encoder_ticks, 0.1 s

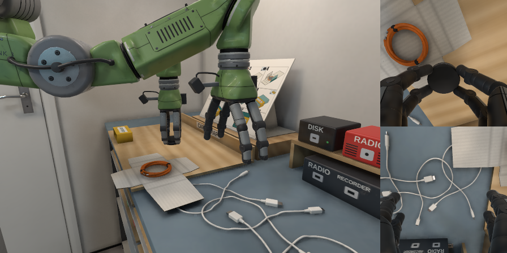R joints 16 -5 74 45 63 -151 -43, 514 -321 147, 0 0 -100, 0 100 0, 126, tips 18 -74 147, 18 74 147, -18 74 147, -18 -74 147. L joints -33 -5 81 23 41 -122 -40, 474 -56 89, 1 0 -100, 41 91 1, 34, tips 19 26 146, 18 -24 146, -18 -25 146, -18 24 146. Torso joints 757. Base. Camera 256 -700 308, 38 88 -27, 91 -40 -3
2227,1992,2887,2563,2760,329,1558,126,18,-74,147,18,74,147,-18,74,147,-18,-74,147,1672,1991,2969,2309,2518,665,1596,34,19,26,146,18,-24,146,-18,-25,146,-18,24,146,757,0,0,2048

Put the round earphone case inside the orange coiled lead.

2226,1993,2885,2564,2759,330,1558,126,18,-74,147,18,74,147,-18,74,147,-18,-74,147,1597,1941,2992,2338,2531,654,1525,19,18,21,145,18,-18,145,-18,-16,144,-18,18,144,757,0,0,2048
